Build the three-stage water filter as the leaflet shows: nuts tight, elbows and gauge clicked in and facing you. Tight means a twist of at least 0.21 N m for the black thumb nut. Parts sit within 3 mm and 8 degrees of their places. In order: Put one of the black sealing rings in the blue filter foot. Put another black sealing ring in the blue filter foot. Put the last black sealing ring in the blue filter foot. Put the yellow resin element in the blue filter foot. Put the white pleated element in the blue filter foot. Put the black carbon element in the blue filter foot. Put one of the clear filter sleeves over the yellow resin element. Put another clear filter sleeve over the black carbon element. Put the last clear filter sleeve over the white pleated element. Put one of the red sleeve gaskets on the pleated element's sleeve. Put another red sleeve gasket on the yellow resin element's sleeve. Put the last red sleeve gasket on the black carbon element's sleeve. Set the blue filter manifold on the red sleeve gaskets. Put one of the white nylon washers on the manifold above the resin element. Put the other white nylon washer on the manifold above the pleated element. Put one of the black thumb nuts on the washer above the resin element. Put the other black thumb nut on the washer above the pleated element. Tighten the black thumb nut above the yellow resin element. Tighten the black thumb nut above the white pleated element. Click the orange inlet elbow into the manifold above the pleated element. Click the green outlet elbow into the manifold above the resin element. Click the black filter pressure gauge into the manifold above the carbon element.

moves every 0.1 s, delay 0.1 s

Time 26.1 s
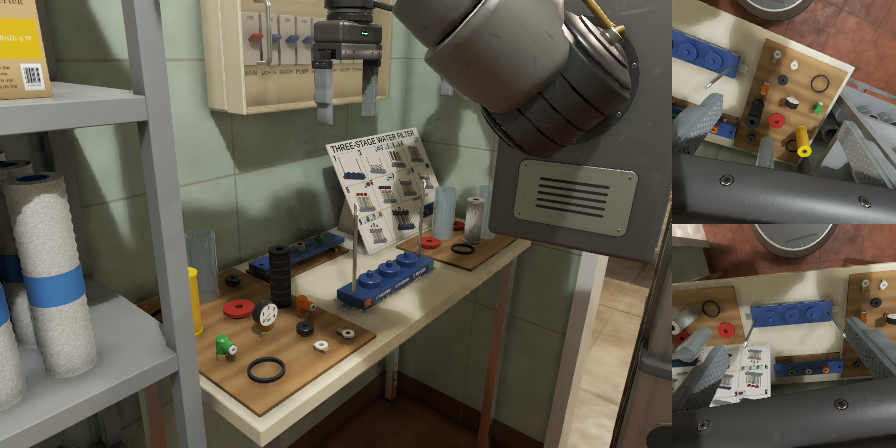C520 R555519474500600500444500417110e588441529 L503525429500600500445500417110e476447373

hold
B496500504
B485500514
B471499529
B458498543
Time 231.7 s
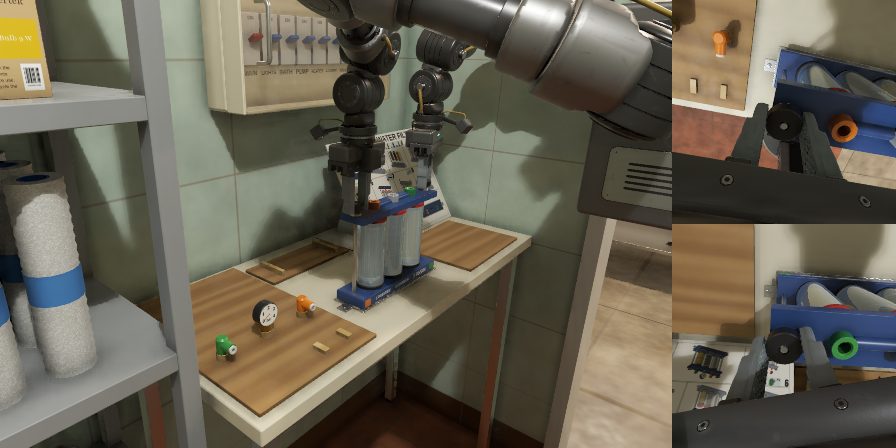C520 R550573514500600500458500409030e598485545 L509574468500600500568500573030e498477414

hold
hold
R500500499500500500515
R500500499500500500511
hold
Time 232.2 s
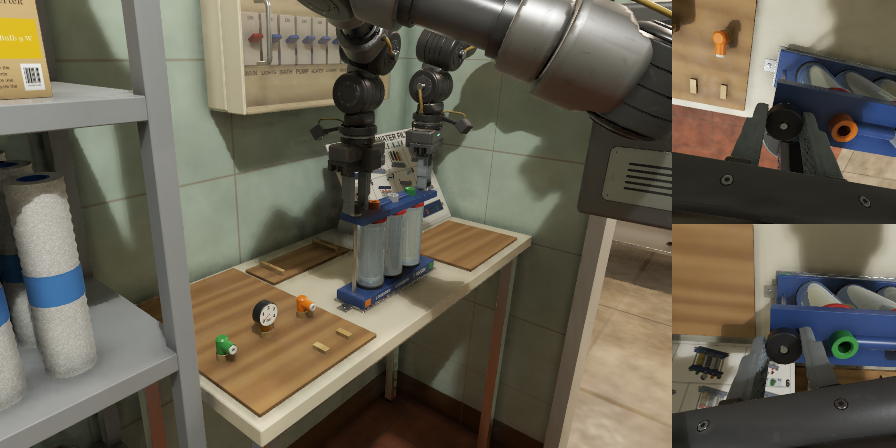C520 R550574513500600500458500409043e598485545 L509574468500600500568500573030e498477414

hold
R500500501500488500500
R500500501500466500500e501492498
R500500500500450500500
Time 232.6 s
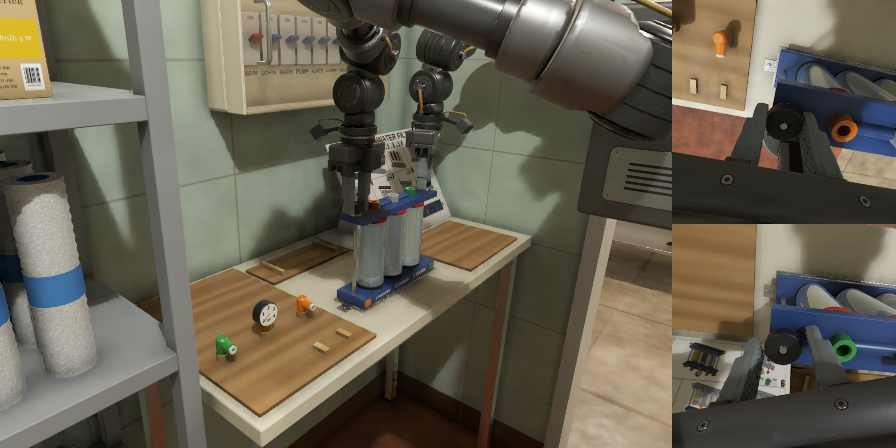C520 R550574514500600500477500403041e598483545 L509574468500600500568500573030e498477414

R500500500500444500500e500487494
R500499500500442500500
R500499500500442500500
R500499500500442500500e500488494
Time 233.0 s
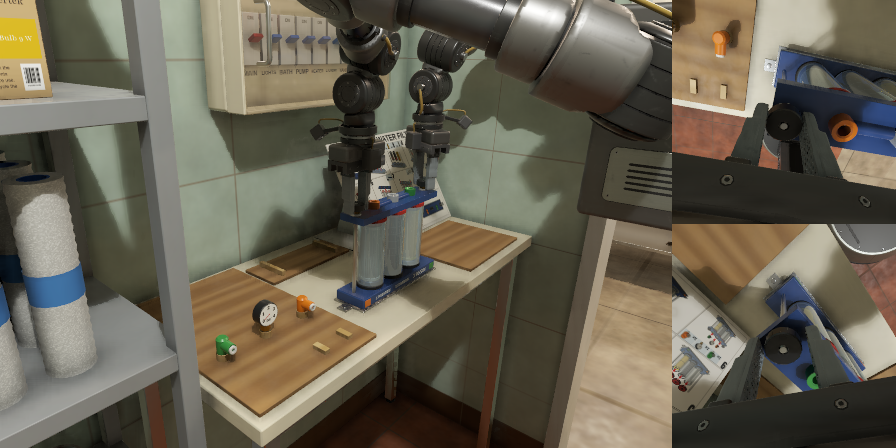C520 R550573513500600500554500416041e598479543 L509574468500600500568500573030e498477414

R500500500500443500500
R500500500500443501500
R500500500500442500500e500488493
R500500500500443500500
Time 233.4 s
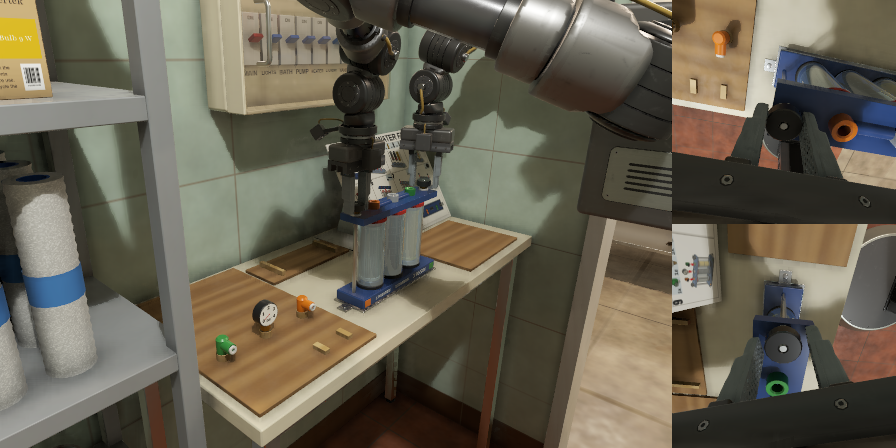C520 R550574514500600500598500482041e598474540 L509574468500600500568500573030e498477414

R500500500500442500500
R500500500500443500500e500488492
R500499500500443501500
R500500500500455501500
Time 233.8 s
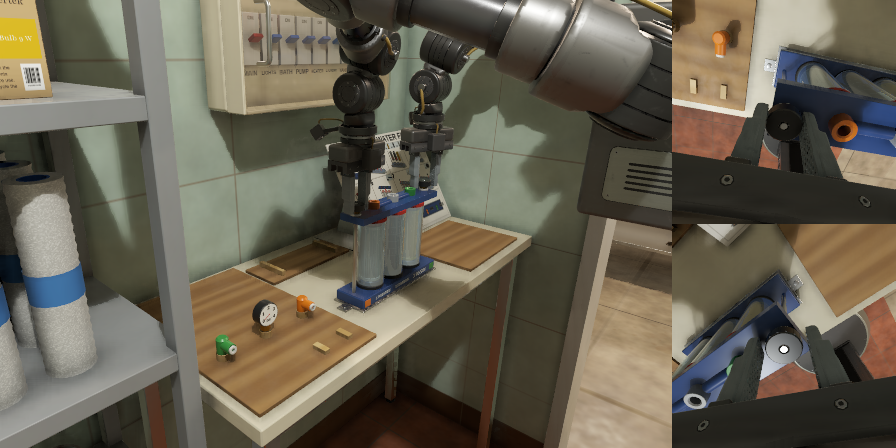C520 R550573514500600500581500559041e598469537 L509574468500600500568500573030e498477414

R500500500500476500500
hold
hold
R500500500500501500480
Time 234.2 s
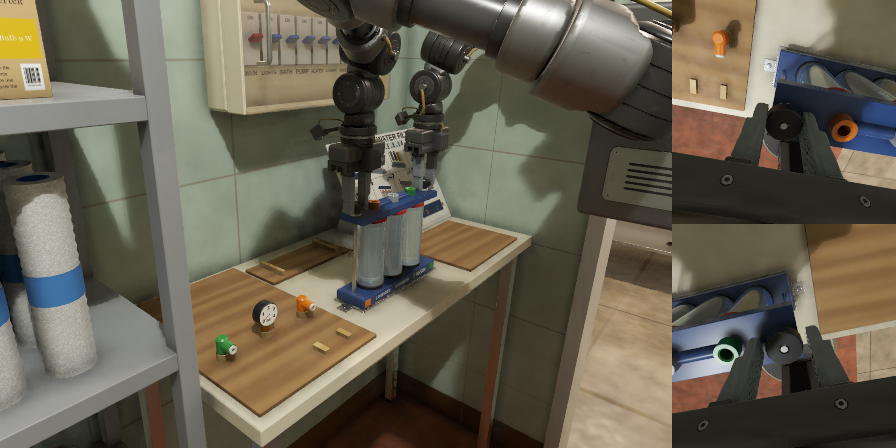C520 R550574514500600500567500575041e598469536 L509574468500600500568500573030e498477414

hold
hold
hold
hold
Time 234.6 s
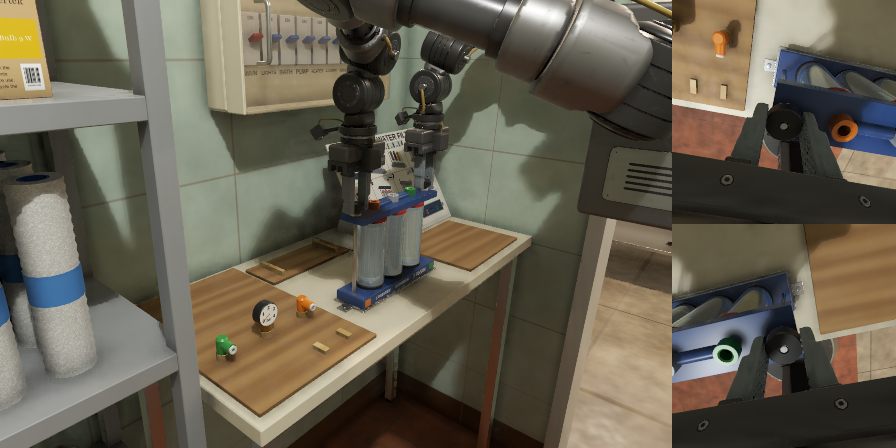C520 R550574514500600500567500574030e598469536 L509574468500600500568500573030e498477414

hold
R500500500500508500500
R500500500500523500500
R500500500500535500500e500505504
R500500500500540500500
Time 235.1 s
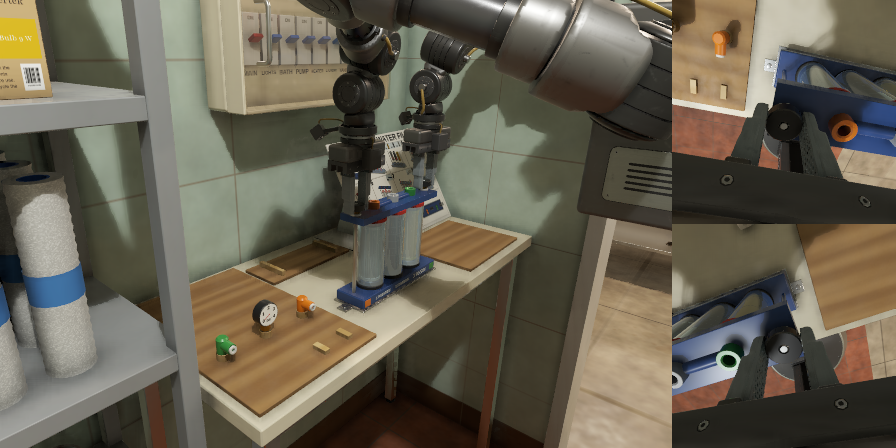C520 R550574514500600500583500555031e598470537 L509574468500600500568500573030e498477414

R500500500500541500500
R500500500500542500500
R500500500500542500500e501506505
R500500500500540500500
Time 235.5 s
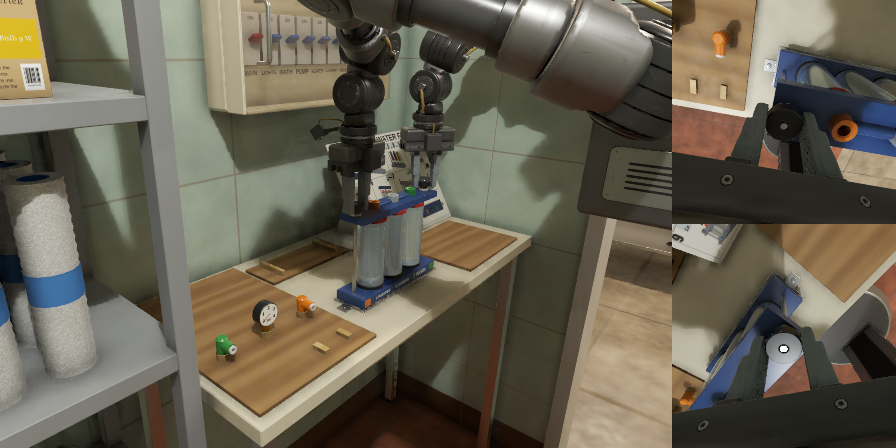C520 R550574514500600500600500502031e598473539 L509574468500600500568500573030e498477414

R500500500500535500500
R500500500500528500500
R500500500500519500500
R500500501500511500500
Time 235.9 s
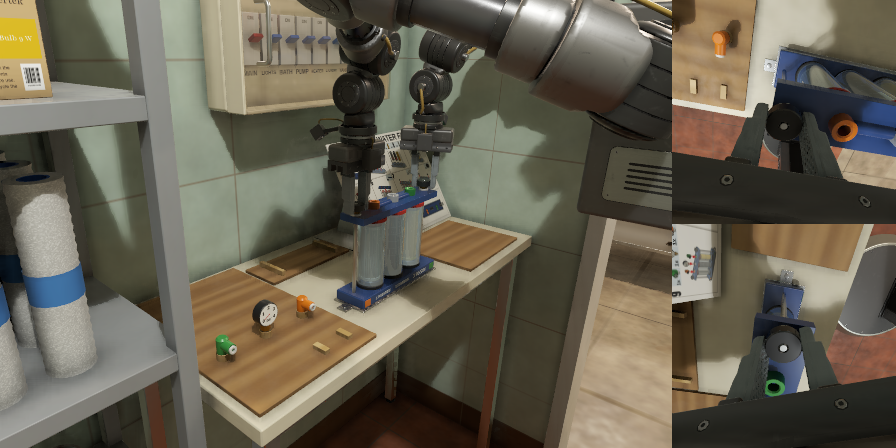C520 R550573513500600500593500464030e598475541 L509574468500600500568500573030e498477414

hold
hold
L500500500500510500500
L500500500500520500500
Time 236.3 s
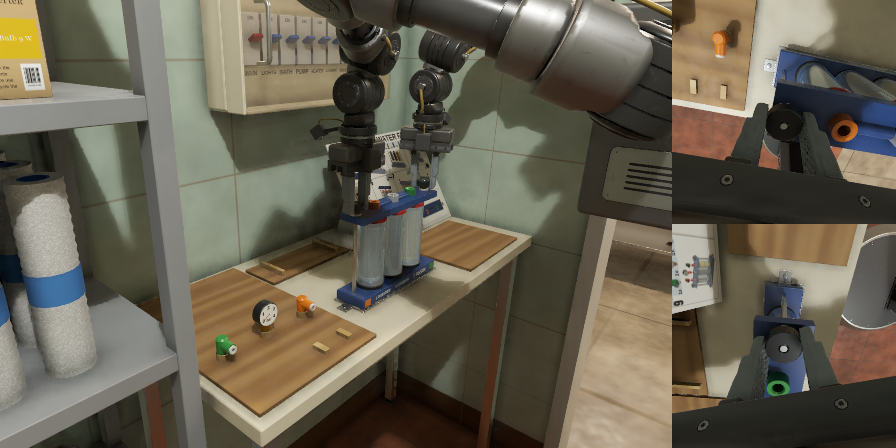C520 R550573514500600500592500461030e598475541 L509574468500600500571500571031e498477414

L500500500499526500500
L501500500499527500500e504493503
L500500500500526500500
L500500500500526500500
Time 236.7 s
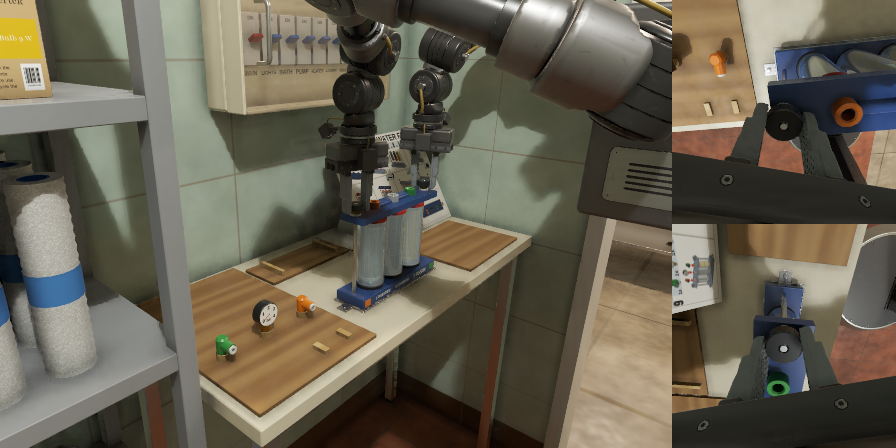C520 R550573514500600500592500461030e598475541 L509574468500600499591500541030e499475415

L500499500500525500500
L500499500500526500500
L500500500500526500500
L500500500500525500500
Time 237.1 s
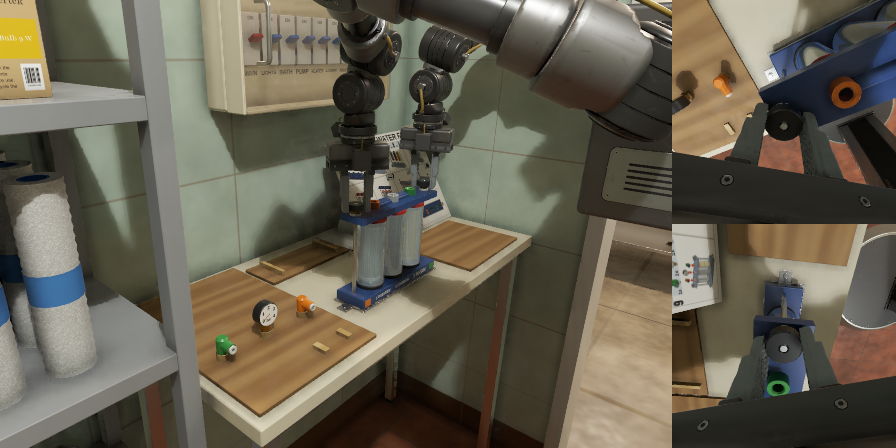C520 R550573514500600500592500461030e598475541 L509574468500600500600500509031e499474415

L500500500500517500500
hold
hold
hold
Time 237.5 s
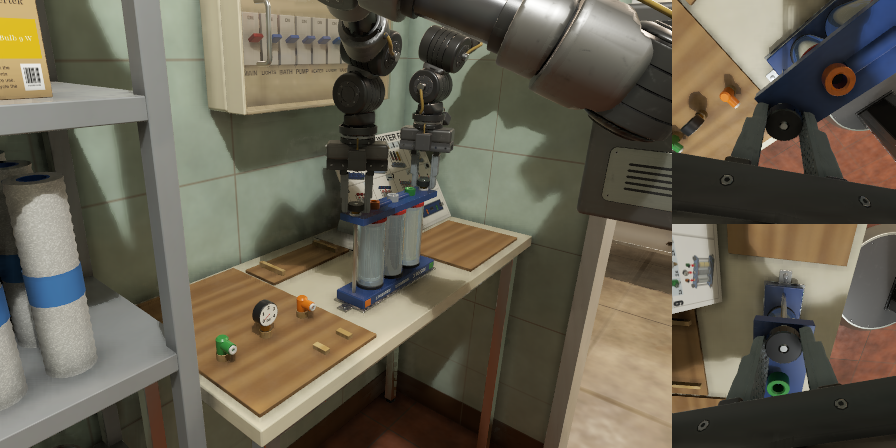C520 R550573514500600500592500461030e598475541 L509574468500600500600500494030e500473416

R500500500500501500515 L500500500500501500514
R500500500500501500511 L500500500500501500510
hold
hold
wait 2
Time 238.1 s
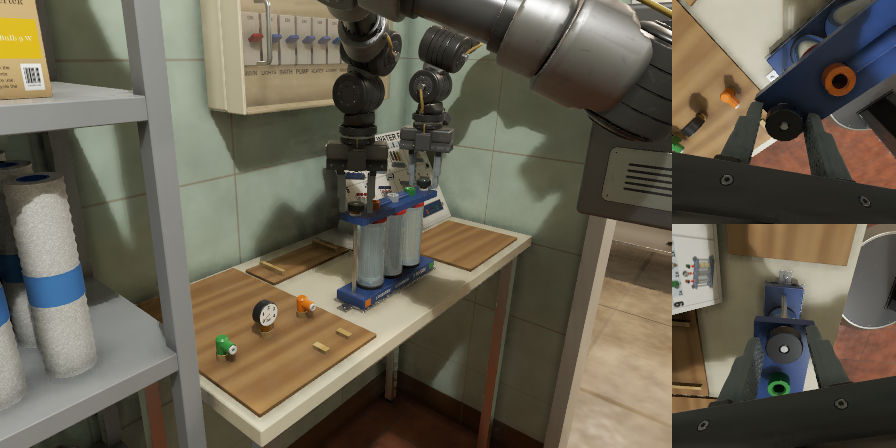C520 R550574514500600500592500460041e598476541 L509574468500600500600500493040e500473416

R501495500 L500494500
R501486500 L500484500e505487498
R501477503 L498478498500498500500
R502475507 L495479494500494500500
R503476519 L487487487500490500500
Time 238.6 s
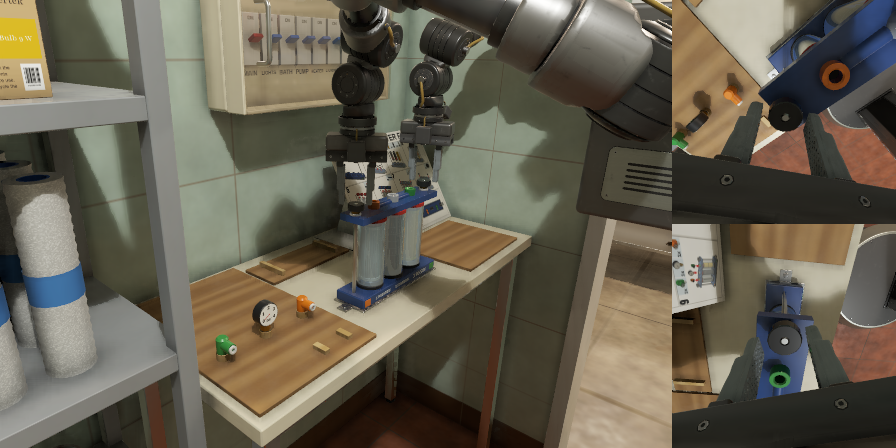C520 R550567514500600500592500460041e601471541 L509568468500600500600500495040e501468413

R504477533 L476495479500485500500
R505477544e523484512 L469505476500482500504
R506477547e523484511 L467512476500481500500e484520473
R506475546 L470520480500481500500
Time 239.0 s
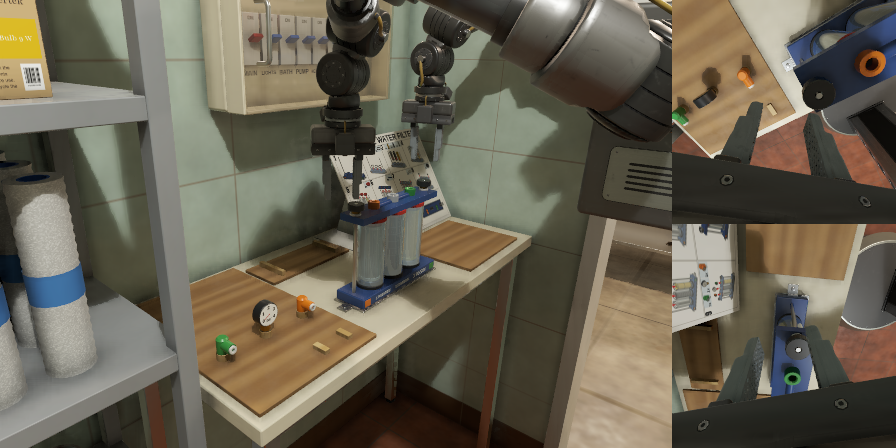C520 R552558528500600500592500460041e610465546 L499567460500600500599500516040e496471403

R505474544 L473529485500480500497
R504478539 L478535492500480500500
R504483532 L484540495500480500500
R503490520 L488541497500481501500
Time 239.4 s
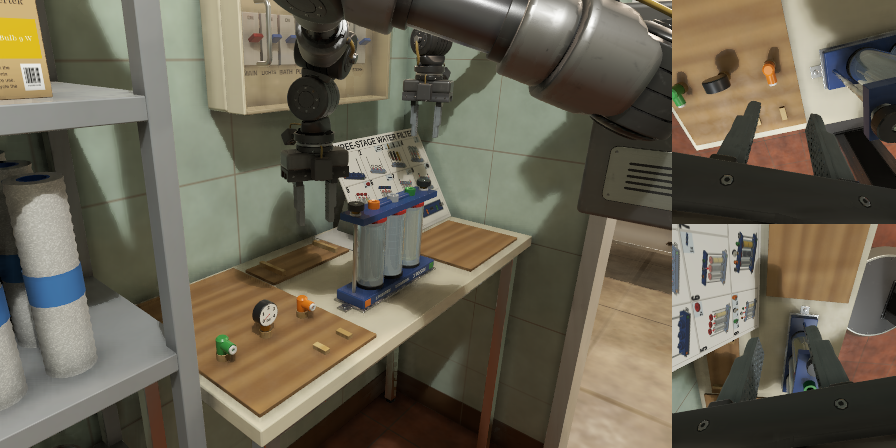C520 R554548545500600499592500460041e616461548 L488579455501600500590499543042e492483400

L491542497500481501500
L493542497500481501500
R500500499 L495541496500481500500
L496534497501484500500
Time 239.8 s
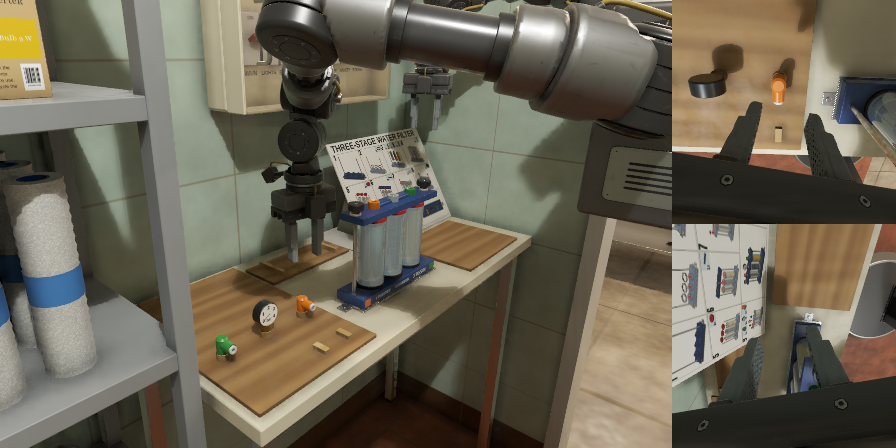C520 R555546549500600500592500460041e616460548 L485596453500600499575500566042e489496402

L498524498501489501500
L499513500500494501500
L500505500
L500501500
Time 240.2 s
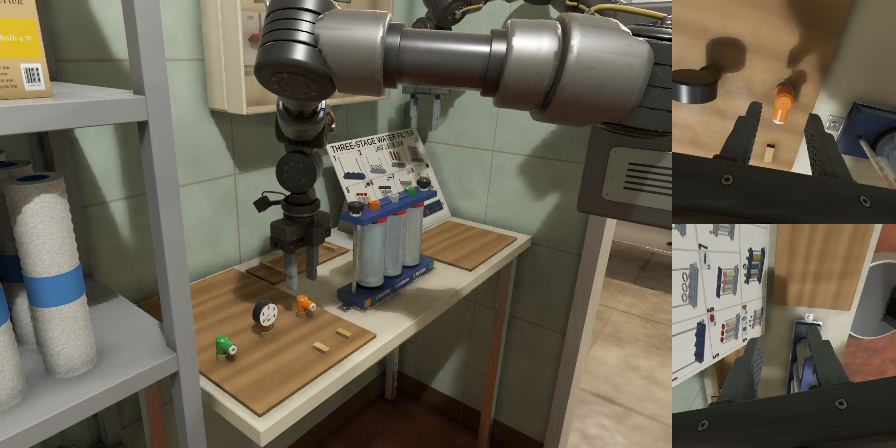C520 R555546549500600500592500460041e616460548 L484605453500600500565500576042e489501402

hold
hold
L500510500e500503502
L501519500
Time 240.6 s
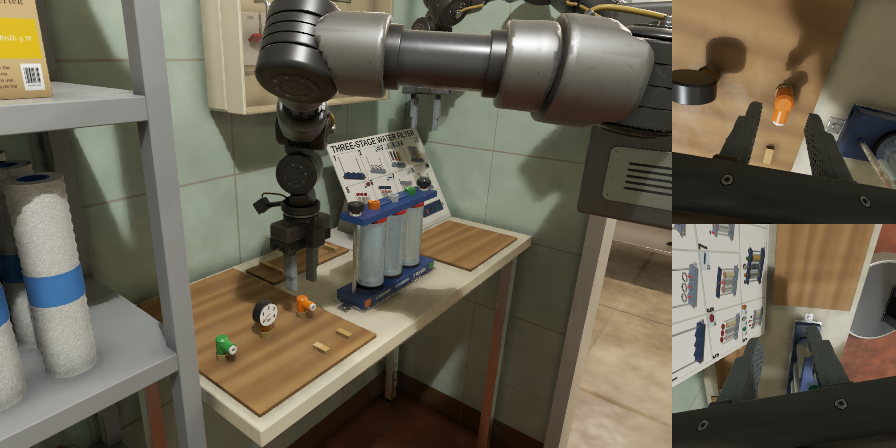C520 R555547549500600500592500460041e616460548 L484606453500600500565500576042e489502402

L501523500
L500520501
L500519500
L500515500e499519498
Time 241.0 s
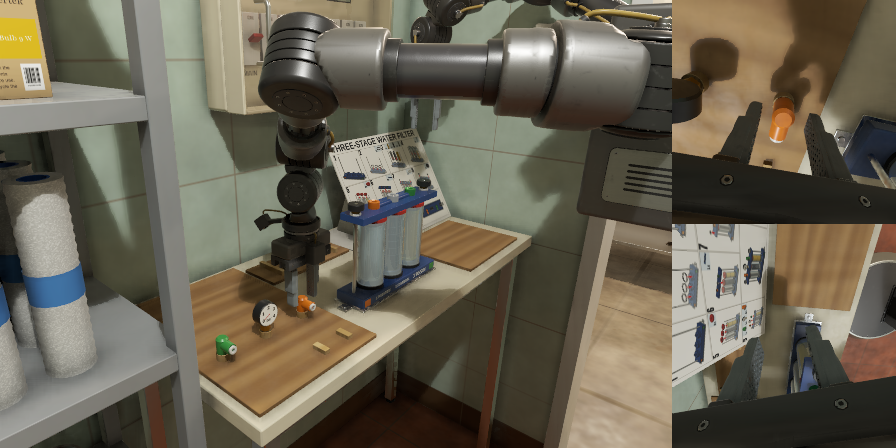C520 R555546549500600500592500460041e616460548 L484615453500600500565500576042e489508405

Re500497499 L500510499
hold
hold
L501500500500500500467
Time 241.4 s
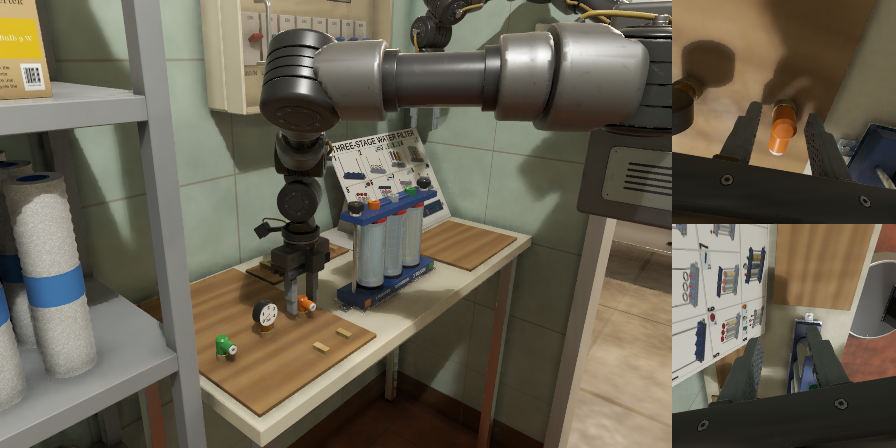C520 R555546548500600500592500460041e616460547 L484618452500600500565500576042e489511404

hold
hold
hold
hold
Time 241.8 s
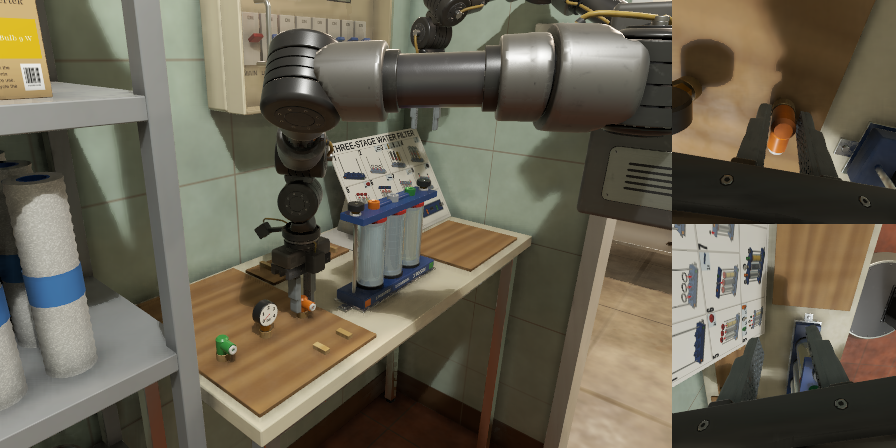C520 R555547549500600500592500460041e616460547 L484617453500600500565500576020e489511404

hold
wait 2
L500490500
L501478500
L503465502
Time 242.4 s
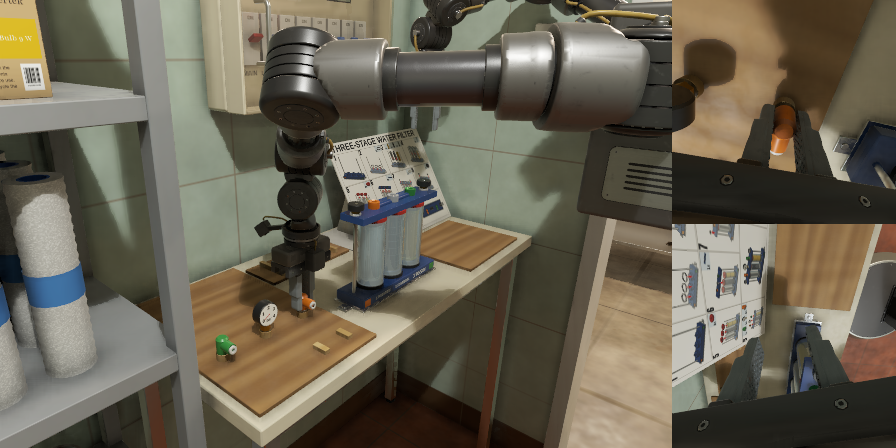C520 R555547549500600500592500460041e616460547 L484613453500600500565500576019e489508403

L506457504
L509452508
L511449511
L513449512
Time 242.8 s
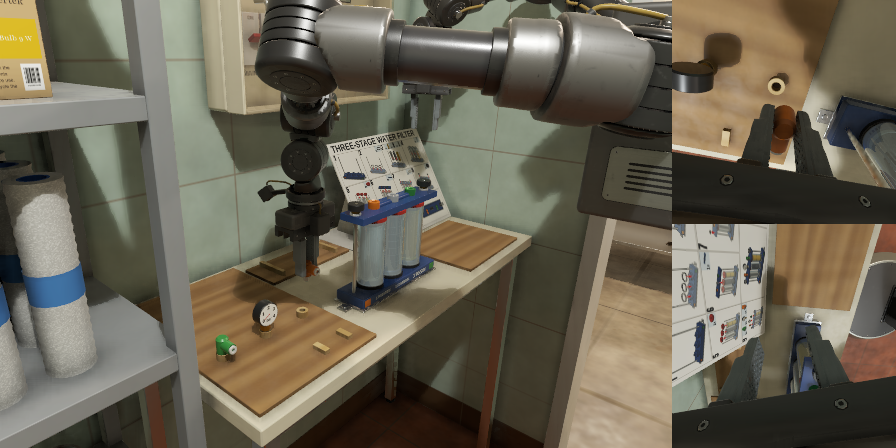C520 R555546549500600500592500460041e616460547 L487595455500600500565500576019e489497402

L514448513500501500500
L516449513
L517449514
L520452515e514462512
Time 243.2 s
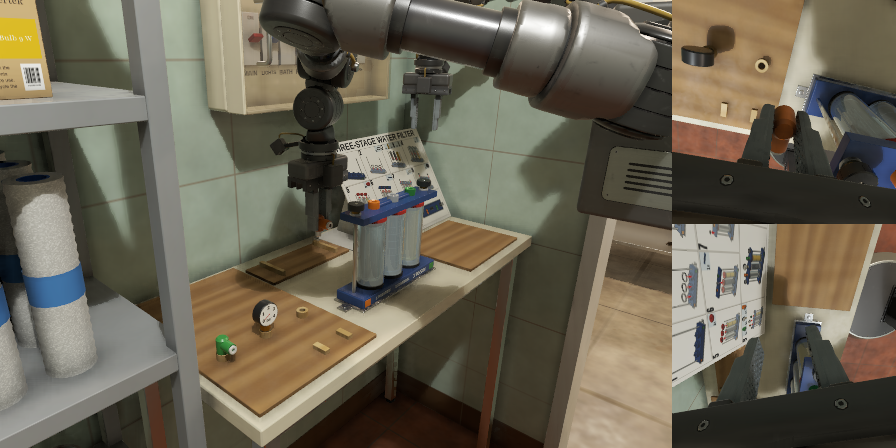C520 R555546549500600500592500460041e616460547 L493574461499600501566500575019e492484403

L525457518e518459517
L533470522
L539485526
L542498530
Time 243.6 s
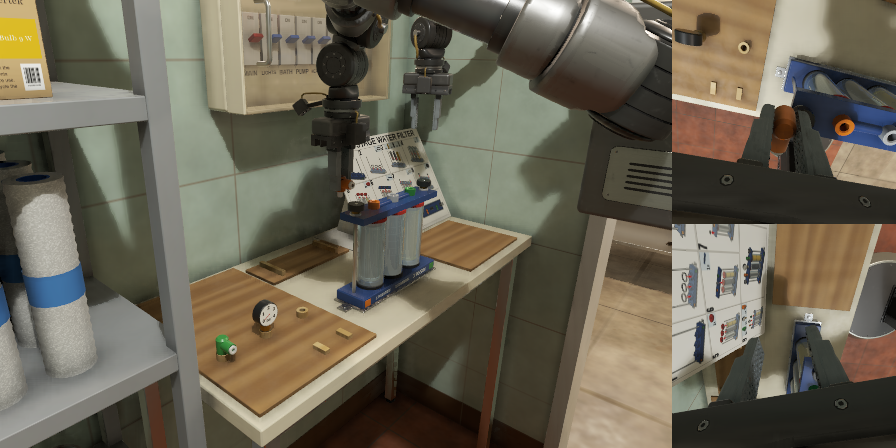C520 R555546549500600500592500460041e616460547 L506561469499600500566500575019e498472411

L539507530
L529514522
L517515513
L508510505
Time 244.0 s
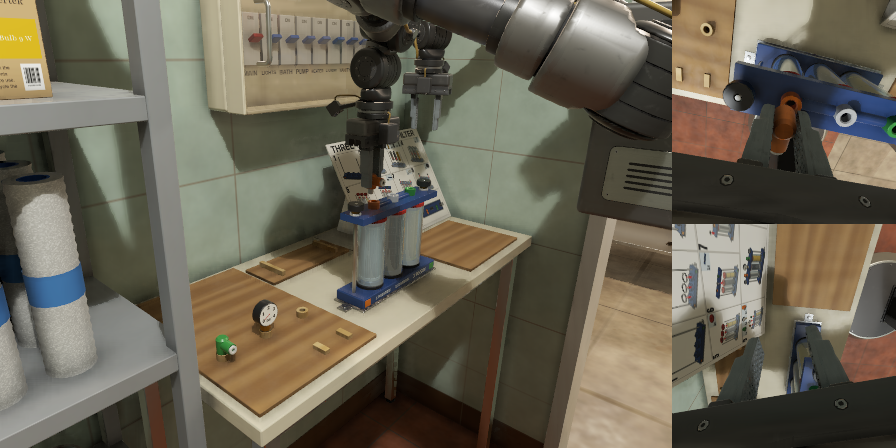C520 R555547549500600500592500460041e616460547 L518565479499600500566501575019e502475423

hold
hold
hold
L500500500
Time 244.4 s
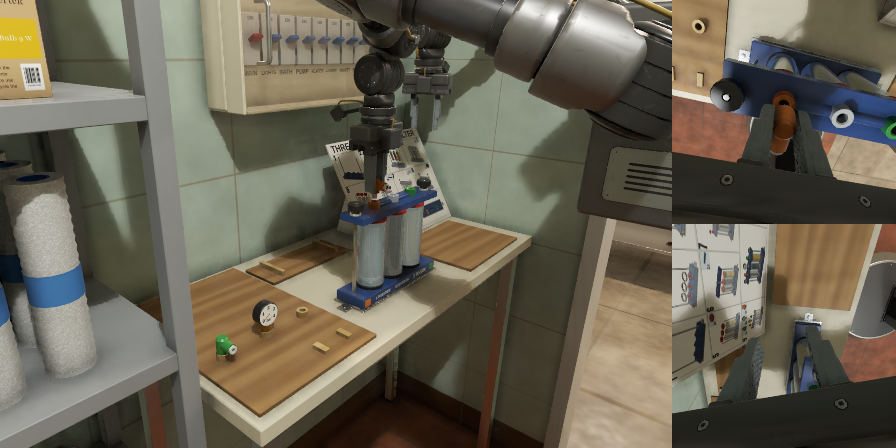C520 R555546548500600500592500460041e616460547 L519566479500600500566500575019e502476424

L500501500499501500500
L499503500499501499500
L500504500
L500505499
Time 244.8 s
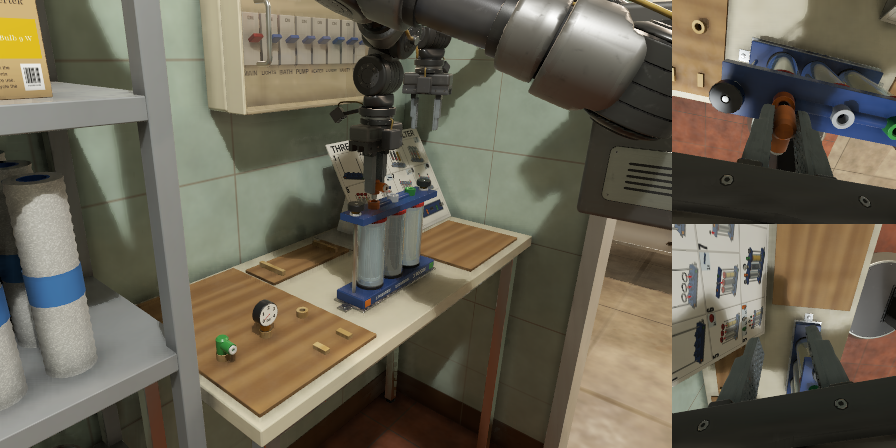C520 R555546549500600500592500460041e616460547 L519567479500600499567500575019e502477424

L500505499
L500506500
L500506500
L500506500
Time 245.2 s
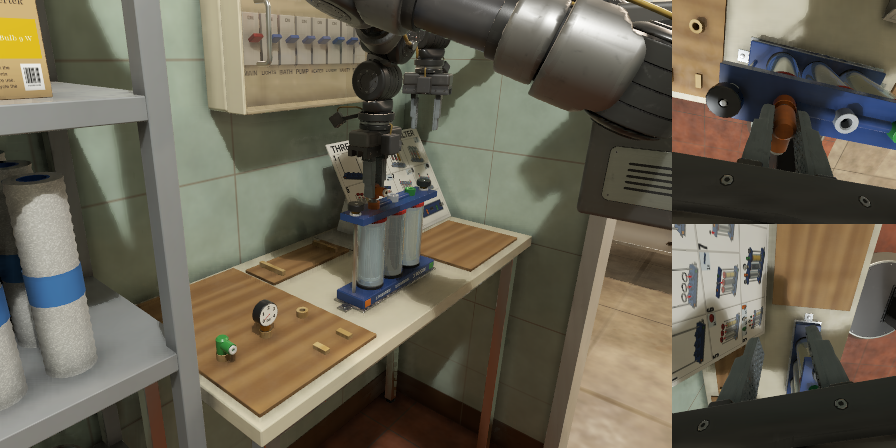C520 R555546549500600500592500460041e616460547 L519570479500600499567500575019e502478425

L500506500
L501505500
L501504500
hold
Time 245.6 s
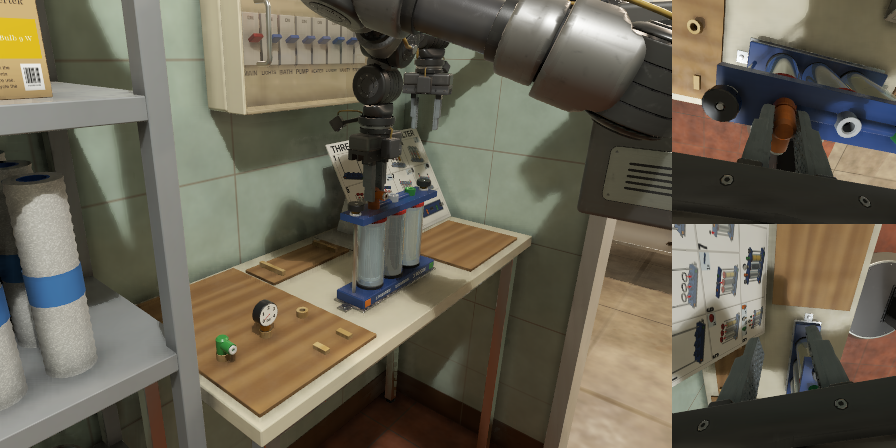C520 R555546548500600500592500460041e616460547 L519571479500600499566500575019e501479425

hold
L500501500e502497501
L500499500
hold
hold
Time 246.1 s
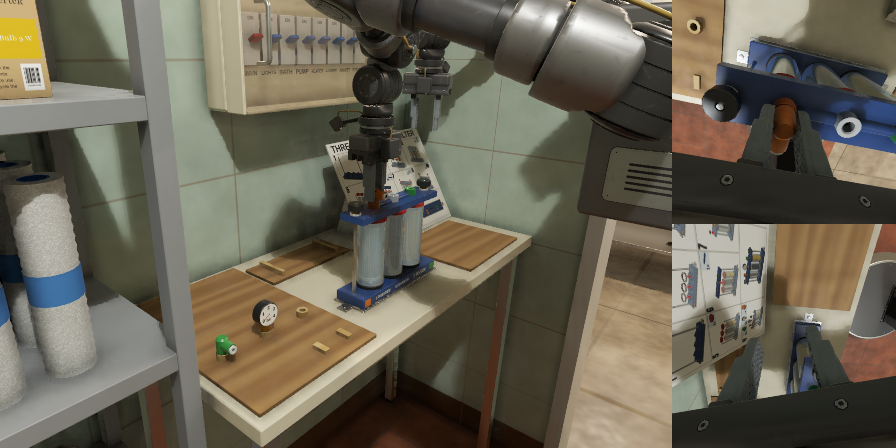C520 R555546549500600500592500460041e616460547 L519571479500600499567500575019e502478425

hold
hold
L500499500499500500517
hold
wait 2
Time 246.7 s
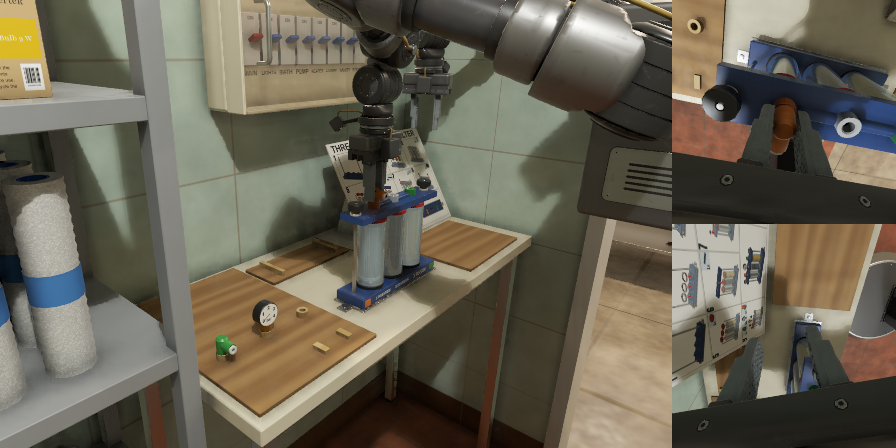C520 R555546549500600500592500460041e616460547 L519571479500600499567500575019e502478425

hold
hold
hold
hold
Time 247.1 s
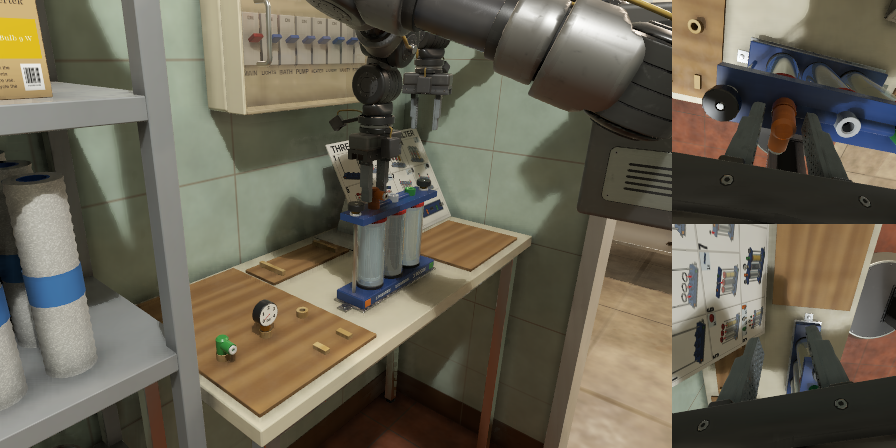C520 R555546549500600500592500460041e616460547 L519571479500600499567501575036e502478425

L500498499
L500490500
L500480500
L497477497
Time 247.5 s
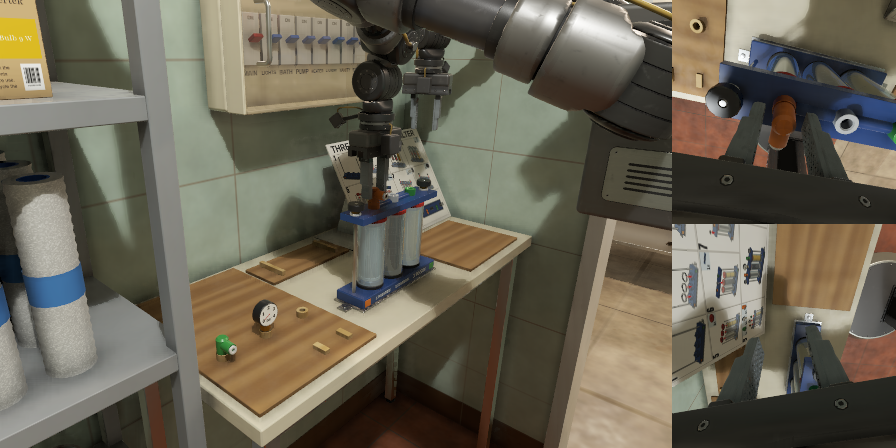C520 R555547549500600500592500460041e616460547 L518567479500600499567501575036e503476424

L492480492
L481487481
L470494470
L464502462
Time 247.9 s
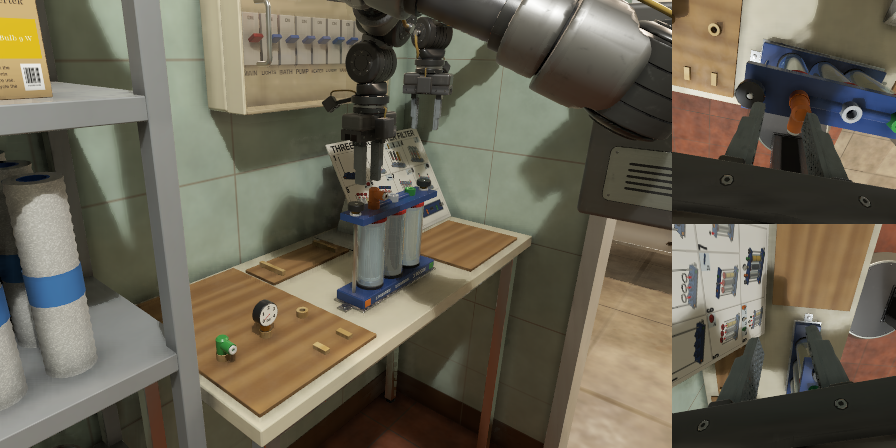C520 R555547549500600500592500460041e616460547 L512561472500600499567501575036e500472415

L464507459501500500506
L466511458e486506457
L467513458500499500500
L469516458
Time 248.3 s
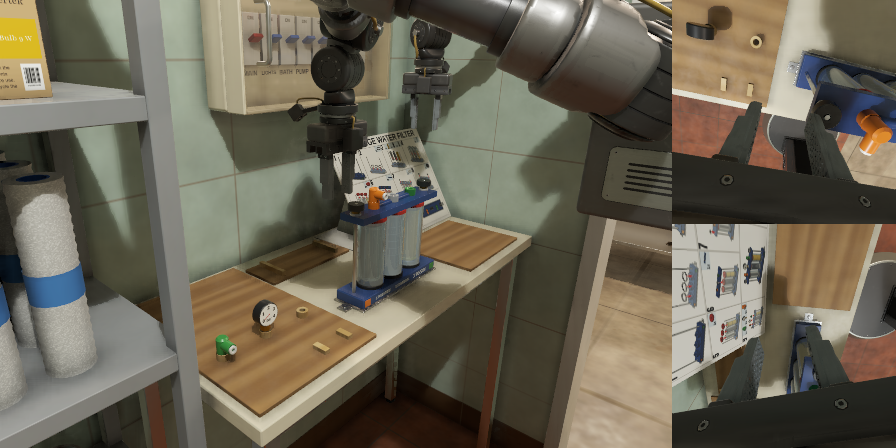C520 R555546548500600500592500460041e616460547 L497565455501600500566500575042e494475398

L470519457
L471521457
L472522458
L472523459e497513465
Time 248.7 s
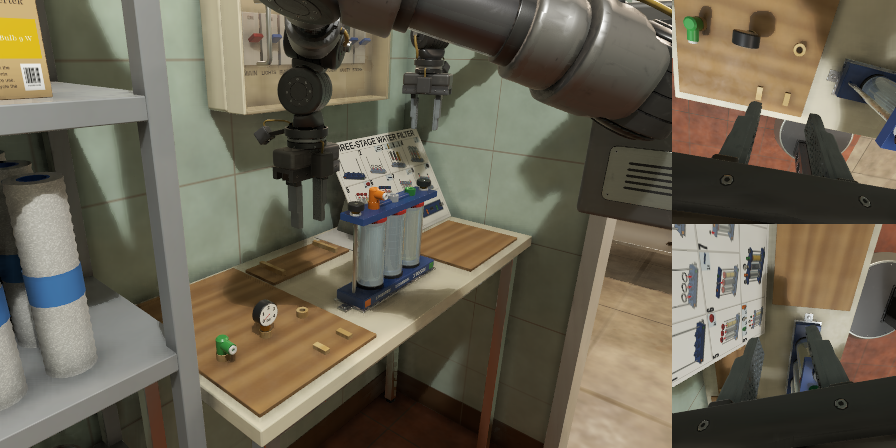C520 R555547549500600500592500460041e616460547 L485573438501600499566500575042e490482382

L471525460
L470528464500499501500
L468531467
L466534474e496529485
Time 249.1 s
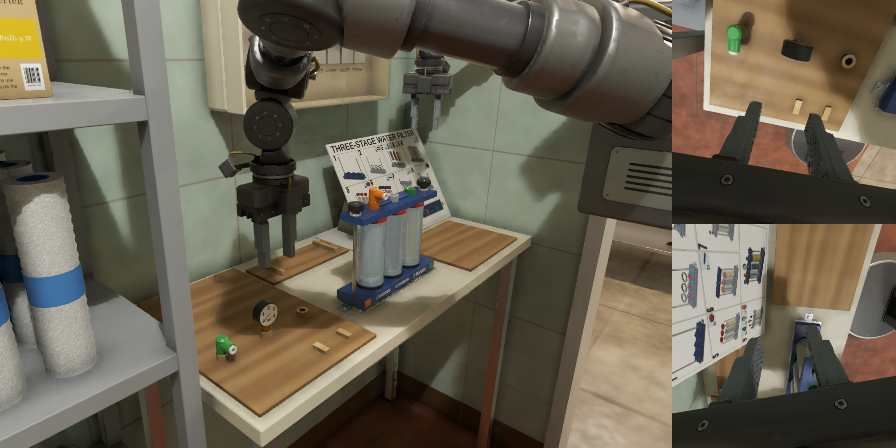C520 R555546549500600500592500460041e616460547 L472584423500600499565500576042e489489371

L465536481e496530493
L464539489e495532503
L466537496501500501500e495528512
L474529500e497522517
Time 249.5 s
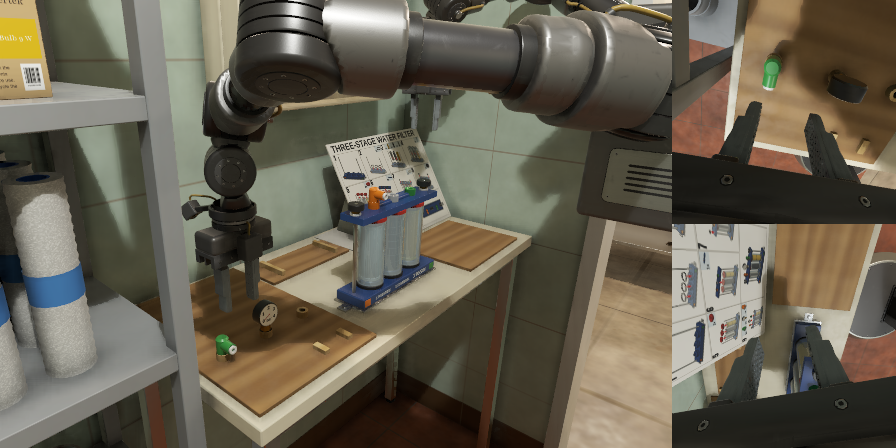C520 R555546549500600500592500460041e616459547 L458600418501600500565500576042e487501372

L482520502e498513514
L491509503e499507508
Le499502502
hold
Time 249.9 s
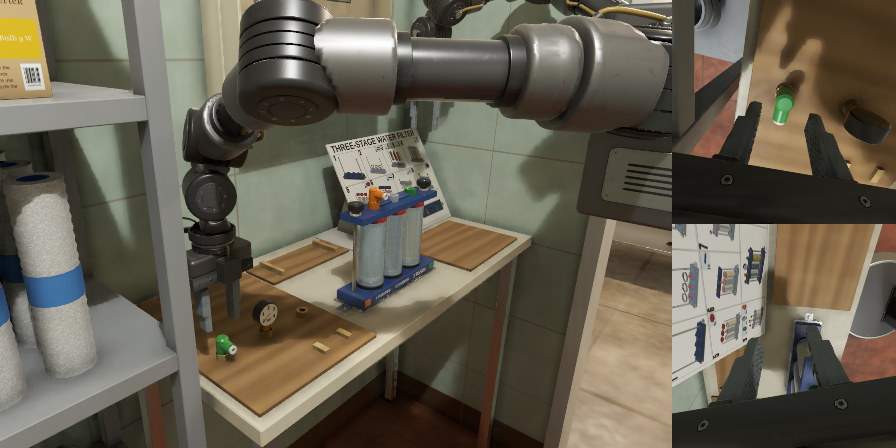C520 R555546549500600500592500460041e616460547 L453605418500600500565500576042e487505376

hold
hold
hold
L500509500
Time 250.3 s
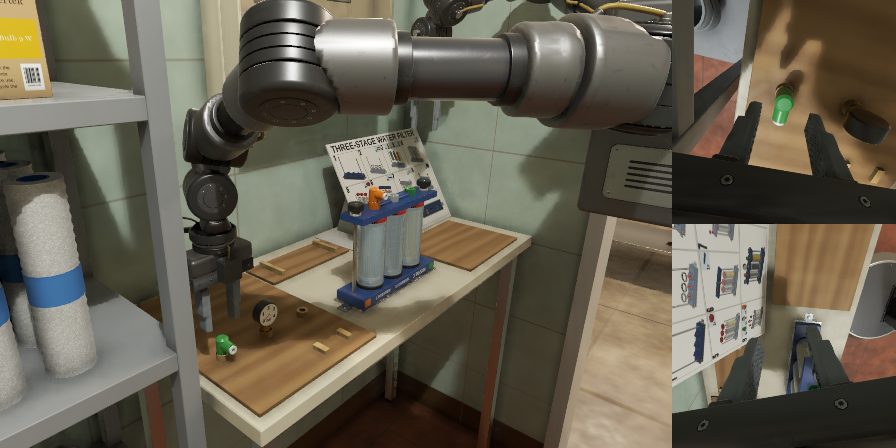C520 R555547549500600500592500460041e616459548 L453605418500600500565500576042e487505376

L501519500
L501524500
L500521500
L499518501
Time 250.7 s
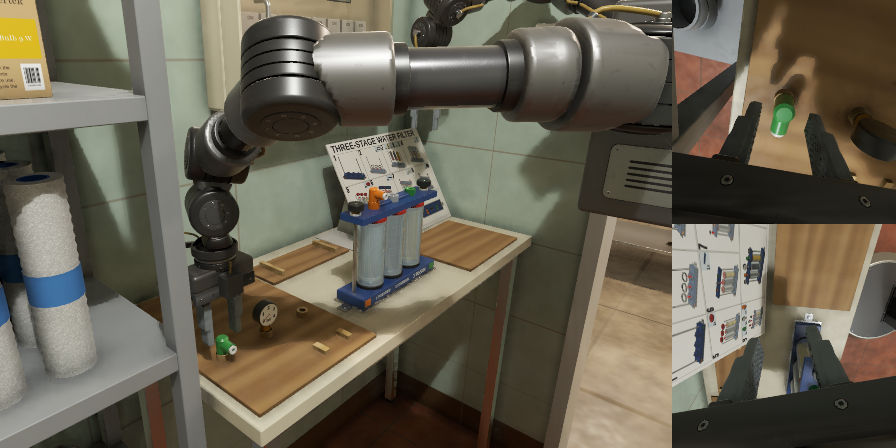C520 R555546549500600500592500460041e616459548 L453613418500600500565500576042e487510378

L500515500
L501509500500501500500
hold
hold
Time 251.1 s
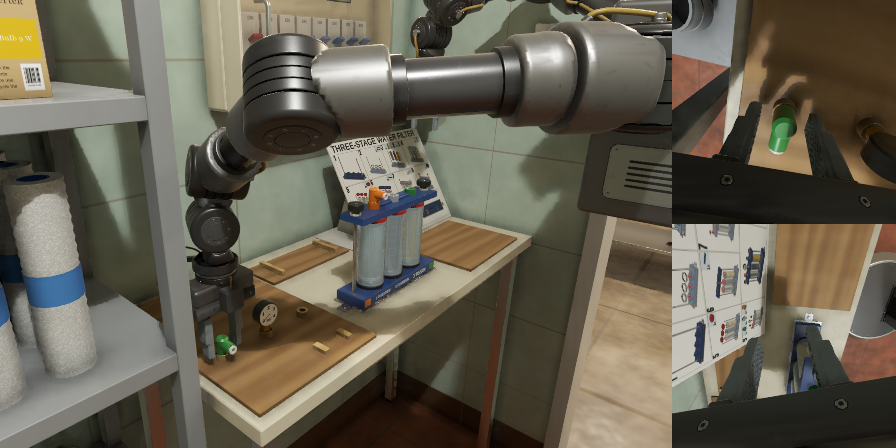C520 R555546549500600500592500460041e616459548 L453617418500600500566500575042e487513380

L500500500500500500467
hold
hold
hold
hold
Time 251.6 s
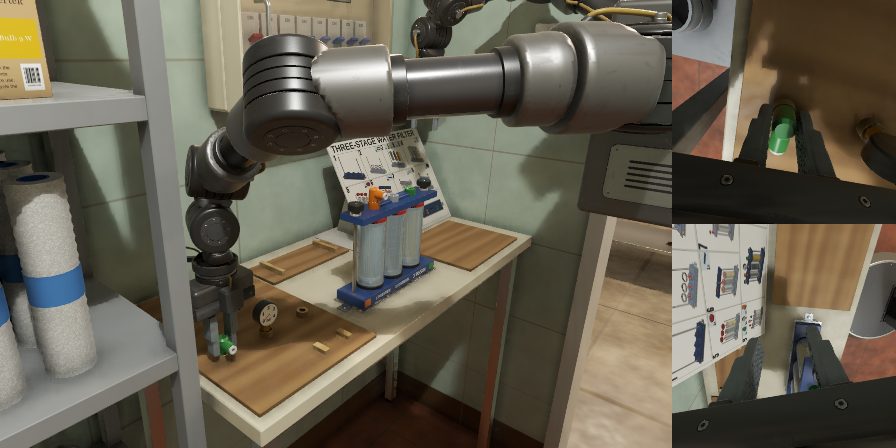C520 R555546549500600500592500460041e616459548 L453617418500600500566500575020e487513380

hold
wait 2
L500489500
L502478500
L510469500
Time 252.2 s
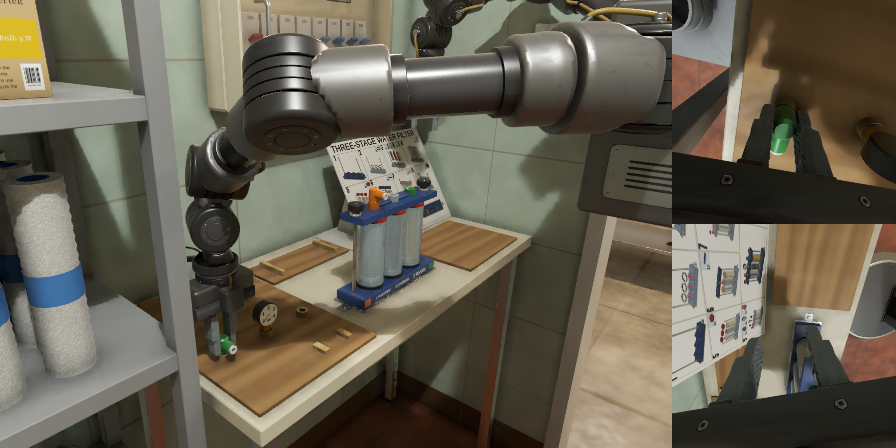C520 R555547549500600500592500460041e616459548 L453615418500600500566500575019e487511378

L520467501
L530464503
L536461505
L540461508e504476486
